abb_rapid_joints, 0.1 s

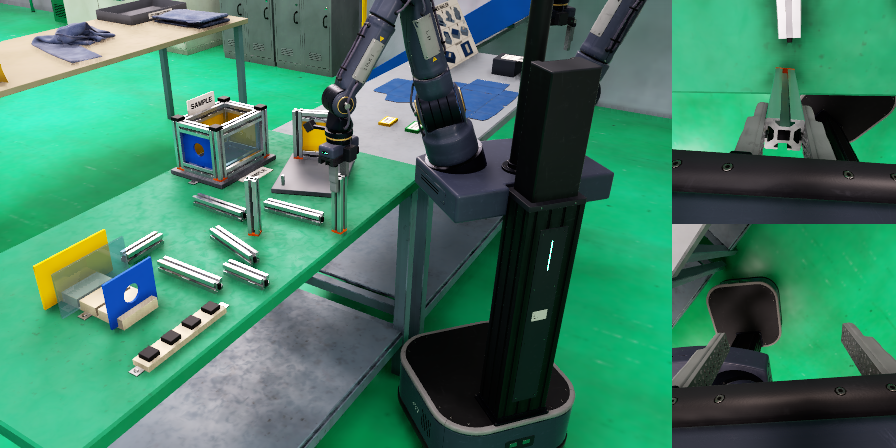R joints -14 -6 -12 105 -22 82 5, 332 -295 351, 0 0 -100, 0 -100 0, 110. L joints -21 -1 -117 127 1 33 -61, 28 488 136, -1 0 -100, 59 -81 -1, 30. Torso joints 595. Base. Camera -1457 961 888, 83 -26 -49, -30 -95 0
T_ROB_R: MoveAbsJ [-14.4,-6.2,-12.4,105.5,-21.5,82.0,5.4], vmax, fine, tool0;
T_ROB_R: g_MoveTo 110.0;
T_ROB_L: MoveAbsJ [-20.5,-1.4,-116.8,126.7,1.1,32.6,-61.4], vmax, fine, tool0;
T_ROB_L: g_MoveTo 29.7;
Set_torso [594.6];
Set_base [0.0,0.0,0.0];

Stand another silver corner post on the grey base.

T_ROB_L: MoveAbsJ [-20.3,-1.0,-116.9,126.7,1.7,32.8,-62.1], vmax, fine, tool0;
T_ROB_L: g_MoveTo 20.5;
